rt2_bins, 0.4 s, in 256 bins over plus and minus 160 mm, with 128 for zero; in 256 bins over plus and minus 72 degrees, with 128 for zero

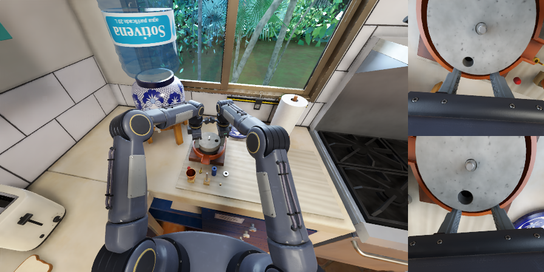R 629 -22 96, -1 1 -100, 97 22 0, 51. L 598 114 97, 0 -1 -100, -97 -22 0, 50. Base. Camera 55 10 695, 70 8 -71, 12 -99 0

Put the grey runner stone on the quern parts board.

0 129 128 134 128 128 128 136 128 128 133 128 128 128 142 128 128 128
